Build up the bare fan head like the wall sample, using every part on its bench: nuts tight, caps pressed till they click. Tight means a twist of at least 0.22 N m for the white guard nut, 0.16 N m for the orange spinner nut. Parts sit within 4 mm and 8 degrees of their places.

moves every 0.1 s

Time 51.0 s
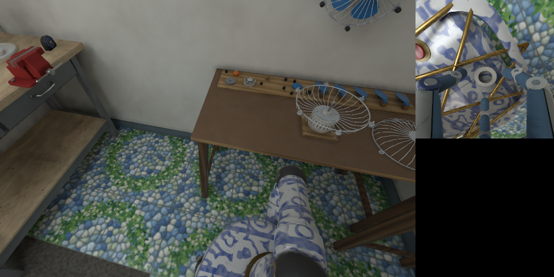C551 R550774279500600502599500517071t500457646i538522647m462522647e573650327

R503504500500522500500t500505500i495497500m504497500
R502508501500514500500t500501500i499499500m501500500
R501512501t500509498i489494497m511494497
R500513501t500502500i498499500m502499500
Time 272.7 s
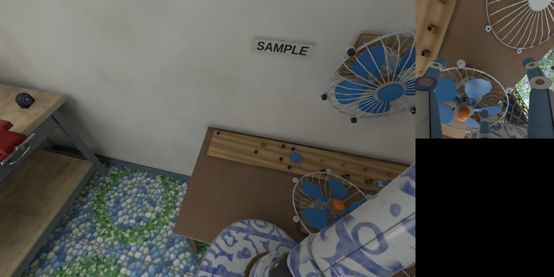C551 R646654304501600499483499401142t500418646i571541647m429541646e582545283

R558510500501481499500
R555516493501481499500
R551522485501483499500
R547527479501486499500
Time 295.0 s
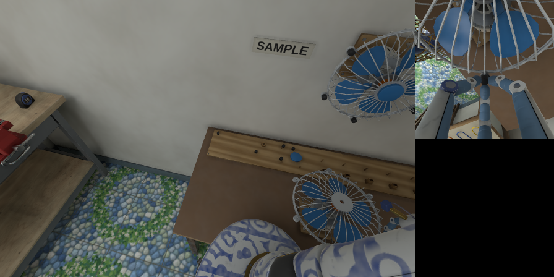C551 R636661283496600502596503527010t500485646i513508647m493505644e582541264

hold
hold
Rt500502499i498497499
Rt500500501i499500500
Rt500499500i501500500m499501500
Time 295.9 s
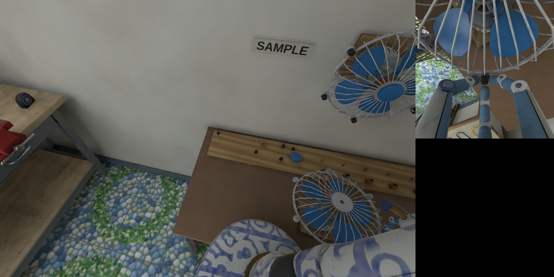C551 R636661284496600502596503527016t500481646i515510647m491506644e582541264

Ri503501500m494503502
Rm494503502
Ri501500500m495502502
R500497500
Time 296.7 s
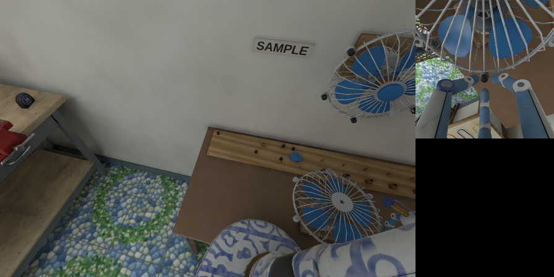C551 R635657285497600502596503527025t500479647i518511647m483510646e580540264

hold
hold
hold
hold
R500501499t500503500i498498500m502499500
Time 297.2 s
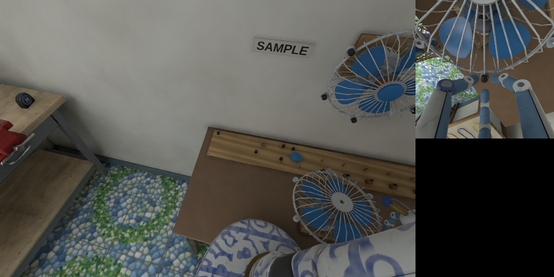C551 R634656285498600502596501527026t500479647i518511647m482511646e578539264

R500502498t500505500i496497500m504498500
Rt500505500
R500501499t500505500i495497500m504498500
R501503499t500505500i495498500m504497500
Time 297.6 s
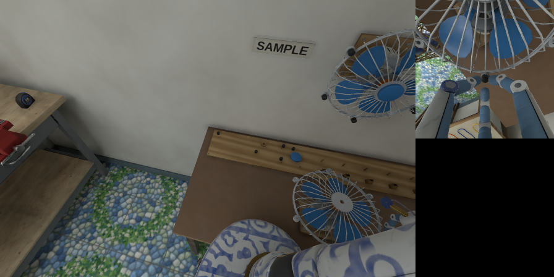C551 R634657284498600502596501527016t500485647i514508647m486509646e579539264

R501506499t500505500i495498500
R501506500t500505500i495497500m504497500
R500505500t500505500i495497500m504498500
R500505500t500505500i495497500m504498500
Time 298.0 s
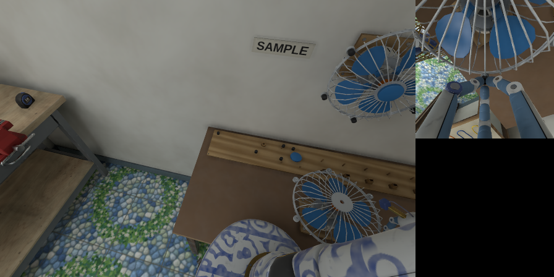C551 R635659284498600502596501527005t500490647i509506647m490506647e580540264

R500506499t500499500i500500499m504498500
R500506499t500502499i498498498m501499499
Rt500507496i491494495m507496496
Ri491495496m506497496
R500505499
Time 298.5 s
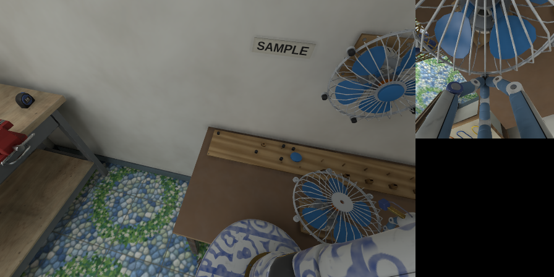C551 R635660284498600502596501527003t500491646i509506647m492505646e581540264

R500503499
R500495499t500501499i497497498m501499499
R500485501t500492500i506502499m493504500
R500477508500497500500t500484501i512506500m487507501
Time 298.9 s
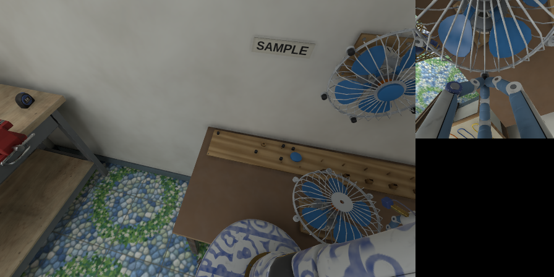C551 R635655285498600502596501527006t500488646i509505645m490506645e578539264

R500476519501492500500t500485501i513508501m487507502
R500481536503485500500m491505501
R499485549505480501500
R495487556505477500500
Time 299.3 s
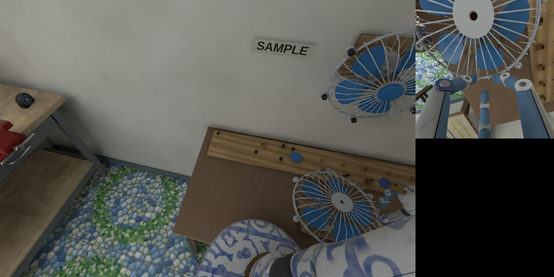C551 R634647301497600506587500549031t500476647i520512647m480512646e576538266

R490489557505476499500
R485492557505476499500
R483496556505476499500
R477500552505475498500e504504510
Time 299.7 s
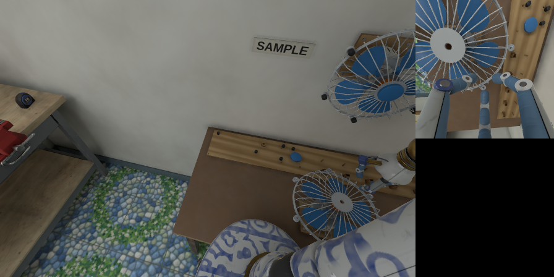C551 R627645326495599511564495577032t500476647i521512647m479512646e578540271

R470503546504476497500e501503509
R464507543504476497500
R460511541503476497500
R456512538502477498500
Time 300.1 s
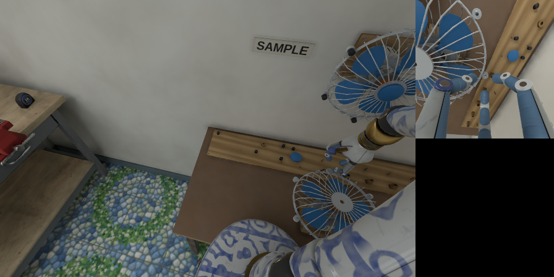C551 R611648344495599513532489594032t500476647i521512647m479512646e578541277

R453512535502478498500
R453514534502478497500
R454516534501477497500
R453517533501477497500
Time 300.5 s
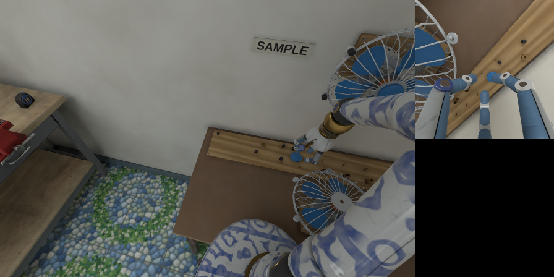C551 R594654357495599513503487599032t500476647i521512647m479512646e576544286

R453517531502476497500
R453517531502476497500
R454518531501476497500
R452519531501476497500
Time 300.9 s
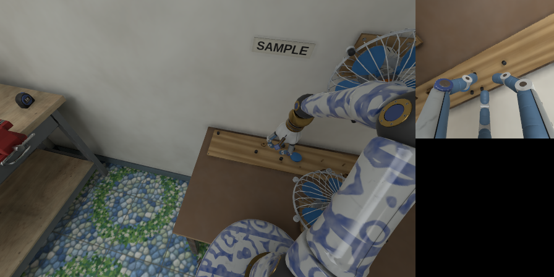C551 R571662372495599512463487592032t500476647i521512647m479512646e574549298

R452519530501475497500
R453518531502475497500
R456517533502474497500e491525532
R457517535501474497500e490529533
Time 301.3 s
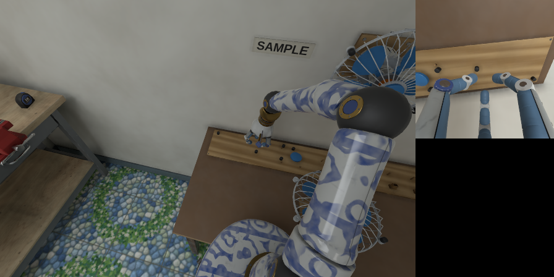C551 R551670385495599511431488571032t500476647i521512647m479512646e570558312

R458517537501474497500e486532533
R458517538502474497500e482534533
R457518538502474497500e479537531
R457520538503474496500e476541530
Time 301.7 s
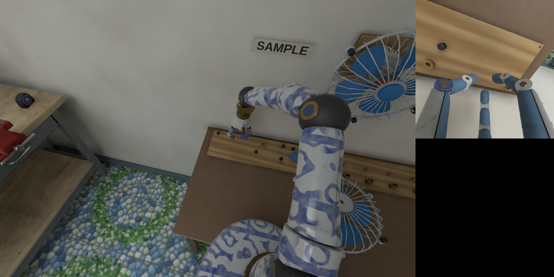C551 R533678401495599510408492539032t500476647i521512647m479512646e562574326

R458521537503474496500
R459518534503475497500
R462515532503476497500
R470512526502481498500
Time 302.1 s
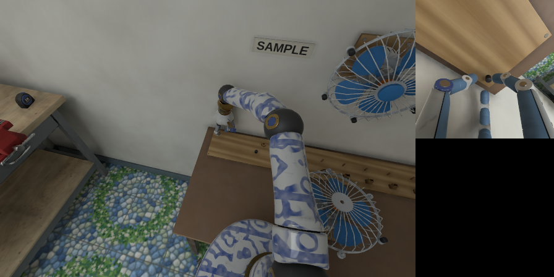C551 R518685414496599510400495507032t500476647i521512647m479512646e549593337

R481509518502488499500
R491504509502494499500
hold
hold
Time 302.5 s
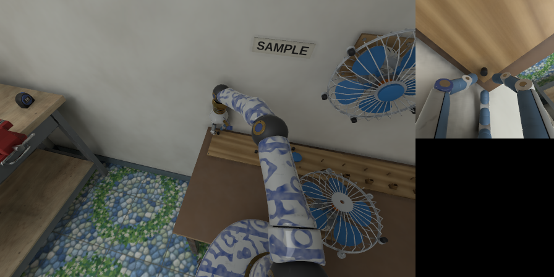C551 R513688419497599511400497495032t500476647i521512647m479512646e543601339

hold
hold
R501503499
R502506498500500501500
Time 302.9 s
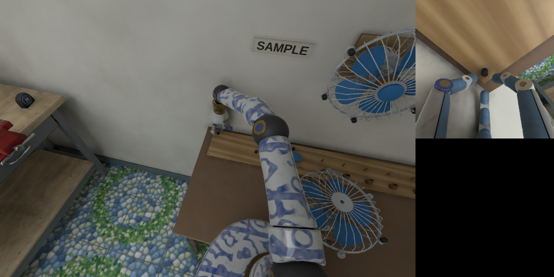C551 R513688419496599512400497496032t500476647i521512647m479512646e543601339

R502508498
R502509499
R501508500
R500506500
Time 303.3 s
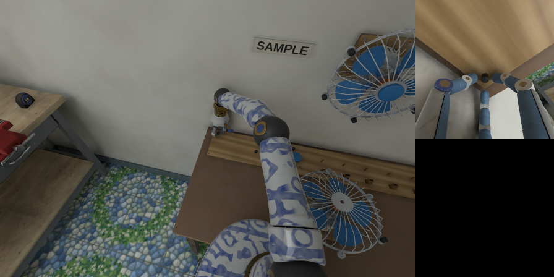C551 R514692418496599512400496495032t500476647i521512647m479512646e544602339

R500503500
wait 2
Rt500503500i498498500m502499500
Rt500505500i493496500m507496500
Rt500505500i492495500m508495500
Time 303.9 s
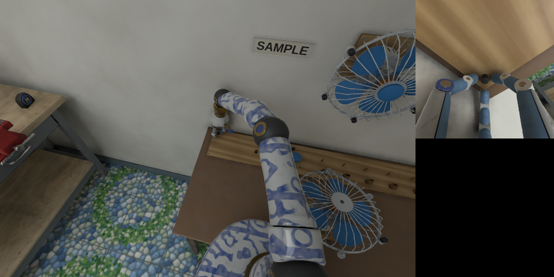C551 R514693418496599512400496495028t500478647i519511647m481511646e544603339

Rt500505500i496497500m504498500
Rt500505500i496498500m504498500
Rt500502499i497498499m502499499
Rt500504498i494496497m506496497
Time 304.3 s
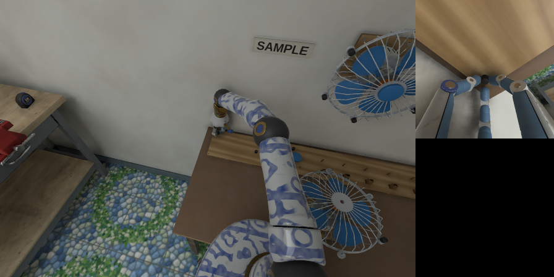C551 R514693418496599512400496495016t500483647i514508647m487508646e544603339

hold
Rt500505498i495496497m505497498
Ri496496498
hold
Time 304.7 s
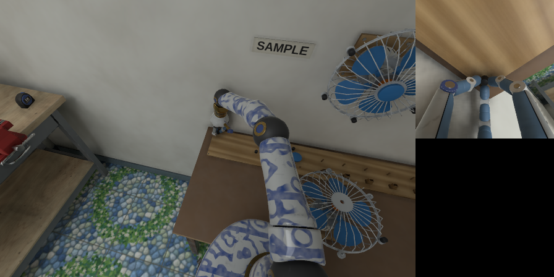C551 R514693418496599512400496495010t500484646i512508646m492505644e544603339

Ri497495498
hold
hold
hold
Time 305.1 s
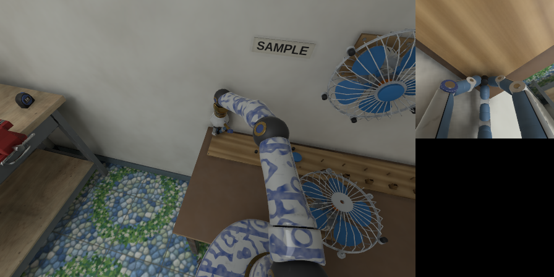C551 R514693418496599512400496495010t500484646i512508646m492505644e544603339

R501498499
R504491495
R509482490
R519478476500499500500
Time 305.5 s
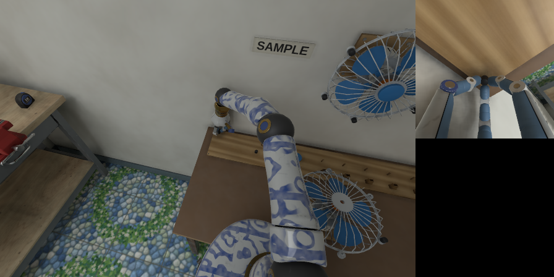C551 R515689416496599512400496495010t500484646i512508646m492505644e547597338

R529479463500498499500i498494498
R535480456499497499500
R536480456498497500500
R537480457498496500500
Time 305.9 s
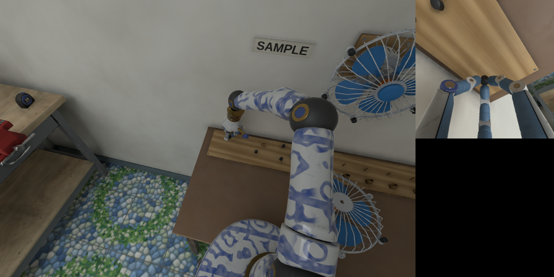C551 R527681402496599513400497492010t500484646i512507646m492505644e562576328

R537480457498496499500e531466469
R536481459498496499500
R535483462498496500500
R535484461498496500500
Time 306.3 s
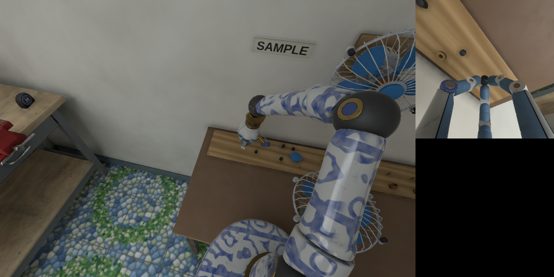C551 R543673384497599512401498487010t500484646i513507646m492505644e573562314

R535483460499496499500
R536484458499496499500
R536484458498496500500
R535483458498496500500
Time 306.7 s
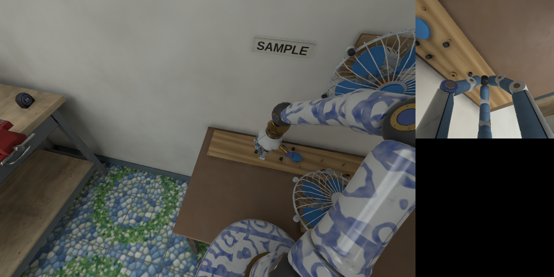C551 R559666364497599511402499481010t500484646i513507646m492505644e580551297

R534482457498496500500
R533482457499497499500
R533483458499497500500
R532485461498497500500
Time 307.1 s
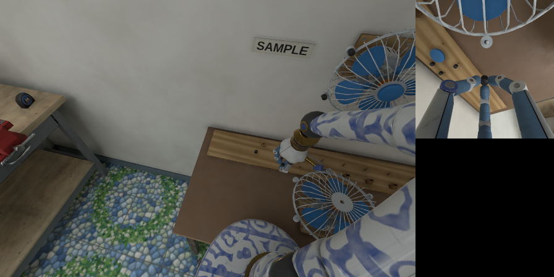C551 R574658346497599510403500476010t500484646i513507646m492505644e581543277

R531487466499497500500
R521497478
R510507489
R503508497
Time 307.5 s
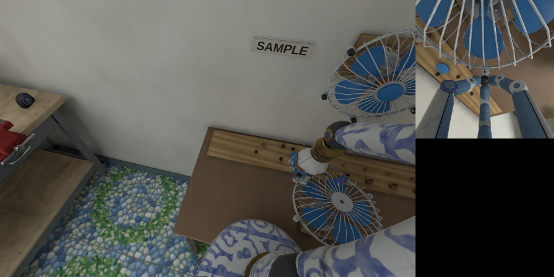C551 R582656336497599510404500474010t500484646i513507646m492505644e581541268

R501503499499500500500
hold
R500499501
hold
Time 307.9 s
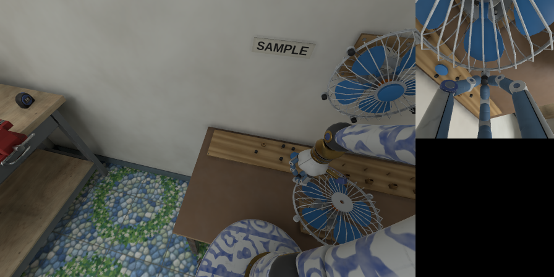C551 R583658335497600509404499473010t500484646i513507646m492505644e581541268

R499502500
R499504499
R500505499
R500505499
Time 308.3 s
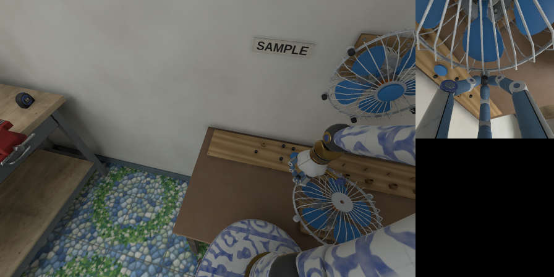C551 R583659335497600509404499473010t500484646i513507646m492505644e582541269

R500505500
R499504500t500503499m501499499
hold
hold
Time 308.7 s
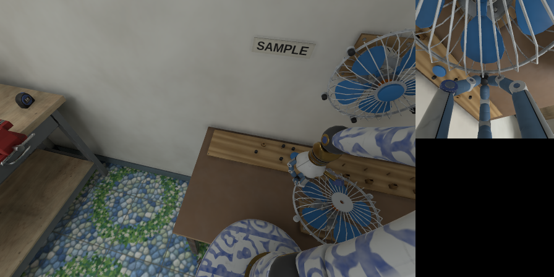C551 R582661335497600509404499473010t500483646i513507646m493504644e582542270

hold
Rt500502499i499498499m500499500
Rt500501500i500500501m500500501
Rt500499500i501500500m499501500
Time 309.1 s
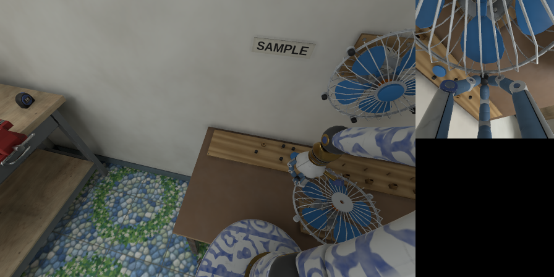C551 R582661335497600509404499473011t500483647i513508646m492504644e582542270

Rt500498500i502501500m499501500
Rt500497499i502501499m498501499
R500500500t500497500i503501500m497502500
Ri504501500m497502500
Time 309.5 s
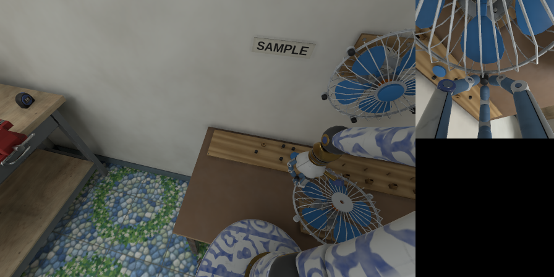C551 R582661335497600509404499473015t500481646i514509646m491505643e582542270

Ri504501500
R500498500
R500494500
R502492499499500499500
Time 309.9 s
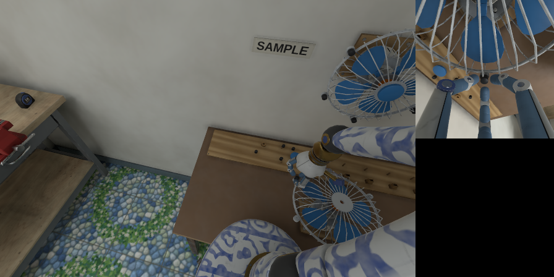C551 R582660335497600509404499473020t500479647i518510646m488507644e582541269

R504492498496500499500m498501501
R504494498495500499500m496502502
hold
Rm496502502
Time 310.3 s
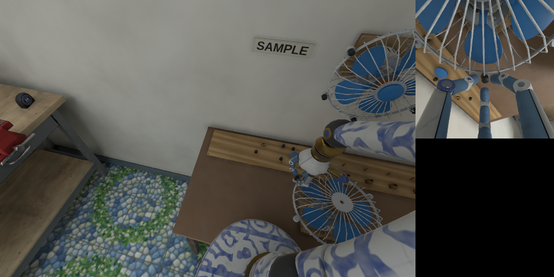C551 R584657334498600504404500474023t500479647i518510646m486508645e581541269

Rm497502501
hold
Rt500505500i497499501m503498501
R499499500
R499498500t500506500i496498500
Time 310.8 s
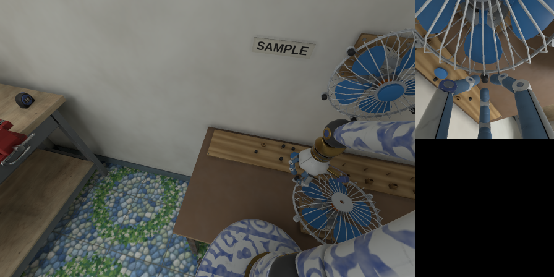C551 R584657334498600504404500474020t500483647i517509647m485509647e581541270

Rt500506500i495497500m505497500
R500501500t500505500i495497500m505497500
R500504499t500505500i495498500m505497500
R500506499t500506500i495497500m506497500
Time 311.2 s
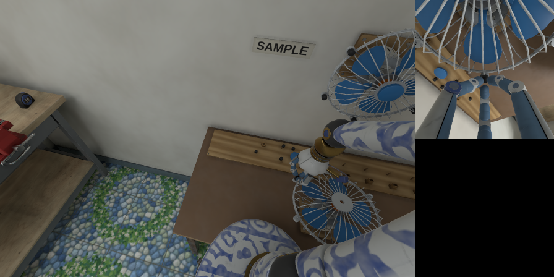C551 R584658334498600504404500474008t500489647i512507647m490506647e581541270

R500507499t500506500i495497500m506497500
R500506500t500506500i495497500
R500506499t500502499i499499499m502498498
R500507499t500506496i492495495m509494494
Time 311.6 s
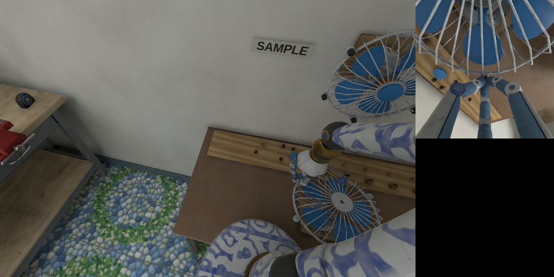C551 R584659334499600504404500473001t500493648i509505648m493505648e582542271

Rt500506496
R500506499
R500506499
hold
hold
R500508499
hold
R500508500
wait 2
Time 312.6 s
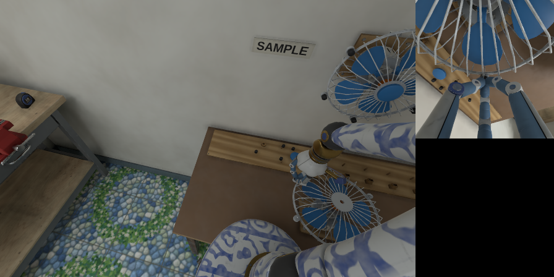C551 R583659335499600504404500473001t500493647i508504646m492504647e582542271

R500498500t500504498i494497497m507496496
R500488501t500496499i502501499m499500498
R501482504500503499500t500487500i510506500m490506499e493495494
R501483510500508499500t500484500i513508500m486508500
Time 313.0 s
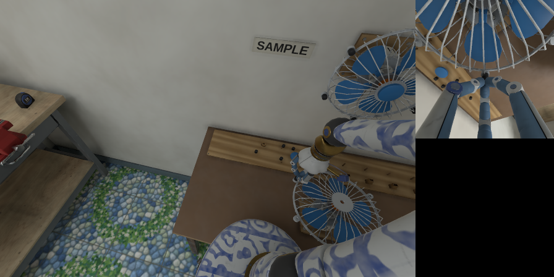C551 R583655335499600504403500475005t500489646i509505646m492505646e580540269

R503497526500518498500i511507501
R504512541500528496500
R506523550502536494500
R507527551503540494500
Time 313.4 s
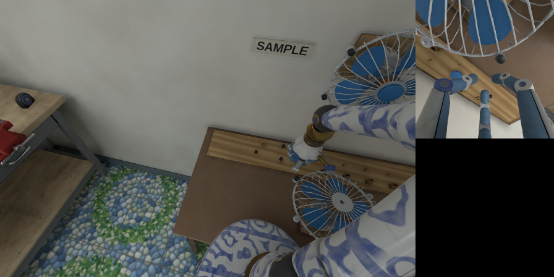C551 R585657347504600503400504505030t500477646i520512646m480512646e581545283

R507529549505543494500
R506530547507545494500
R504532545508546496500
R504533545509545497500e489533544
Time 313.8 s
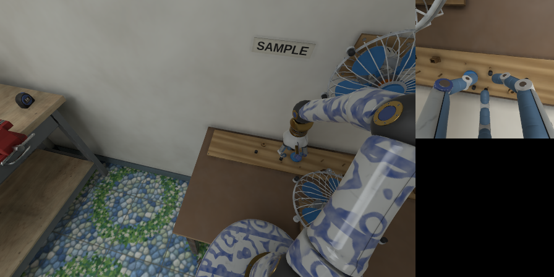C551 R588672370514599504429507570031t500477646i520512646m479512647e578557305

R504534546509545498500
R505532545510544499500
R512527541510540499500
R520520534509534500500
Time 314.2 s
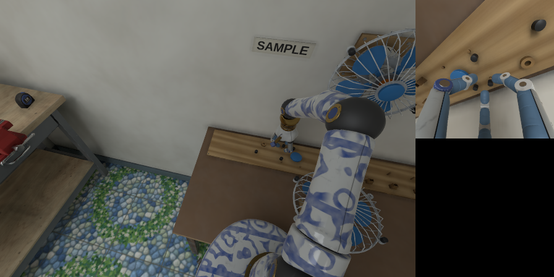C551 R591684389519598505485498599031t500477646i520512646m479512647e574573322

R521513524507525500500
R516507515505516500500
R509503507503508500500
hold
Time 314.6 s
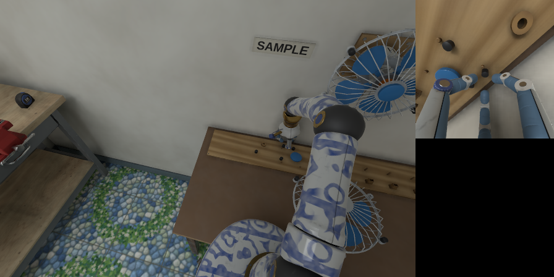C551 R597688397519598506511492599031t500477646i520512646m479512647e574581326

hold
hold
R500501500
R499503499
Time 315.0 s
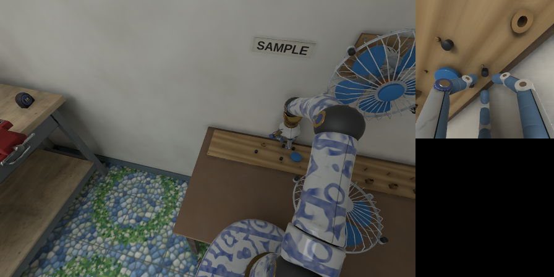C551 R598688397520598507512491599031t500477646i520512646m479512647e574581326

R499506499
R499508500
R499508500
R499506499
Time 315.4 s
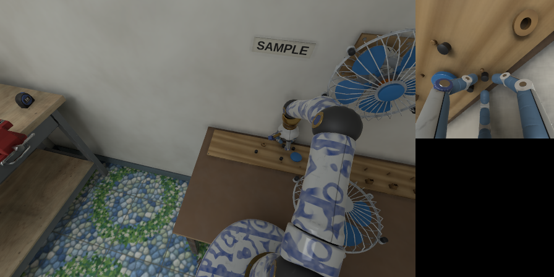C551 R597691397520598507512491599031t500477646i520512646m479512647e574583327

hold
R500500500
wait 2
Rt500502500i498499500m502499500
Rt500508500i496497500m507496500
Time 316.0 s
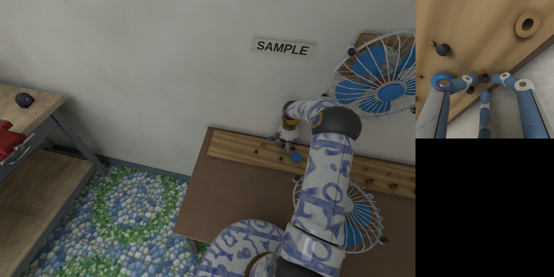C551 R597692397520598507512491599030t500477646i520512646m480512647e574583327

Rt500509500m504497500
Rt500504500i496497500m504497500
Rt500503500i496498500m504497500
Ri496498500
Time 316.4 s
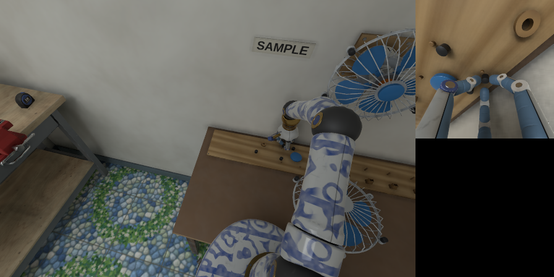C551 R597692397520598507512491599018t500484646i515509647m486508647e574583327

Ri497499499m503499499
Rt500504498i495497497m504498497
hold
Rt500506498i496495498m504498498
